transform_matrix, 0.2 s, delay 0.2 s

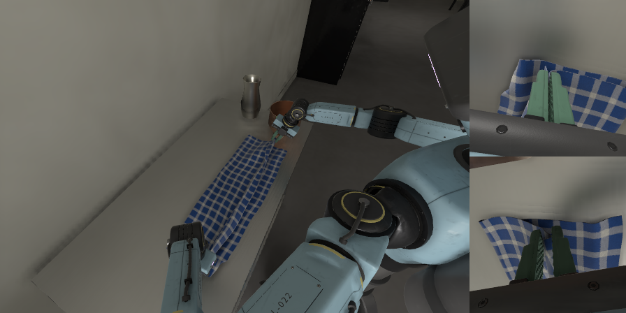R 597 74 53, 26 27 -93, -65 -66 -37, 11. L 143 534 52, 0 1 -100, 71 71 1, 2. Camera -74 482 743, 65 -20 -73, -30 -96 -1
right matrix: 0.708 -0.654 0.265 0.597 -0.706 -0.657 0.265 0.074 0.000 -0.375 -0.927 0.053; gripper: 0.011
left matrix: -0.707 0.707 0.003 0.143 0.707 0.707 0.006 0.534 0.003 0.006 -1.000 0.052; gripper: 0.002

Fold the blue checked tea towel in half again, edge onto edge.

right matrix: 0.708 -0.658 0.255 0.592 -0.706 -0.662 0.253 0.072 0.003 -0.359 -0.933 0.049; gripper: 0.006
left matrix: -0.707 0.707 -0.003 0.140 0.707 0.707 0.000 0.534 0.002 -0.002 -1.000 0.048
